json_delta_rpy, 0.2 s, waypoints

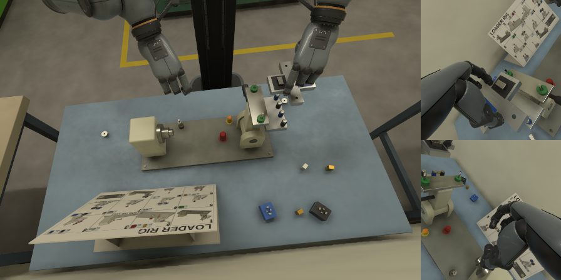R 521 -153 307, 0 0 -100, 93 37 0, 19, tips 17 22 108, 26 70 109, 6 44 75, -13 40 67. L 555 146 318, 1 0 -100, -92 40 -1, 38, tips 16 -9 124, 27 -82 125, 6 -45 64, -14 -43 57. Base. Camera 881 -76 752, -40 -1 -92, 10 99 -5

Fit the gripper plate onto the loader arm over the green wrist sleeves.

{"right": {"position": {"x": -0.3, "y": 0.1, "z": 0.4}, "rotation": {"roll": 0.1, "pitch": 0.0, "yaw": 0.0}, "grip": 0.20, "thumb": {"thumb_x": 0.1, "thumb_y": -0.7, "thumb_z": -0.2}, "index": {"index_x": -0.2, "index_y": 0.2, "index_z": 0.1}, "middle": {"middle_x": 0.0, "middle_y": 0.0, "middle_z": 0.1}, "ring": {"ring_x": -0.1, "ring_y": 0.1, "ring_z": 0.2}}, "left": {"position": {"x": 3.4, "y": -33.3, "z": 0.4}, "rotation": {"roll": -0.2, "pitch": -0.1, "yaw": 0.0}, "grip": 0.24, "thumb": {"thumb_x": 3.8, "thumb_y": -21.0, "thumb_z": -2.1}, "index": {"index_x": -1.0, "index_y": 19.9, "index_z": -3.0}, "middle": {"middle_x": 0.0, "middle_y": -0.1, "middle_z": 0.0}, "ring": {"ring_x": 0.1, "ring_y": 0.4, "ring_z": 0.0}}}
